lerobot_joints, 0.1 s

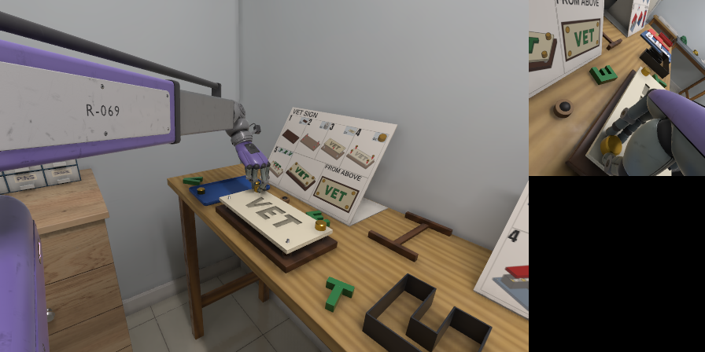R joints -40 82 283 -29 -104 127, 652 374 66, 1 0 -100, 3 -100 0, 18, tips 12 30 122, 24 62 123, 6 63 123, -8 29 64, -17 31 57. Torso joints 701. Base. Camera 186 -230 391, 59 73 -36, 78 -62 2
{"j1.pos": -39.6, "j2.pos": 81.5, "j3.pos": 283.3, "j4.pos": -29.3, "j5.pos": -103.9, "j6.pos": 126.9, "grip.pos": 19, "thumb_x.pos": 12.1, "thumb_y.pos": 30.4, "thumb_z.pos": 122.0, "index_x.pos": 24.1, "index_y.pos": 62.4, "index_z.pos": 122.7, "middle_x.pos": 6.1, "middle_y.pos": 63.4, "middle_z.pos": 122.9, "ring_x.pos": -7.7, "ring_y.pos": 28.8, "ring_z.pos": 64.3, "little_x.pos": -16.8, "little_y.pos": 31.2, "little_z.pos": 56.7, "t1.pos": 700.5, "forward.pos": 0.0, "left.pos": 0.0, "turn_left.pos": 0.0}

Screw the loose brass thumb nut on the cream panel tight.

{"j1.pos": -39.4, "j2.pos": 81.6, "j3.pos": 289.8, "j4.pos": -28.6, "j5.pos": -105.7, "j6.pos": 128.1, "grip.pos": 19, "thumb_x.pos": 12.1, "thumb_y.pos": 29.4, "thumb_z.pos": 122.0, "index_x.pos": 24.1, "index_y.pos": 63.3, "index_z.pos": 122.7, "middle_x.pos": 6.1, "middle_y.pos": 64.4, "middle_z.pos": 122.9, "ring_x.pos": -8.7, "ring_y.pos": 28.8, "ring_z.pos": 64.3, "little_x.pos": -17.8, "little_y.pos": 31.2, "little_z.pos": 56.7, "t1.pos": 700.6, "forward.pos": 0.0, "left.pos": 0.0, "turn_left.pos": 0.0}
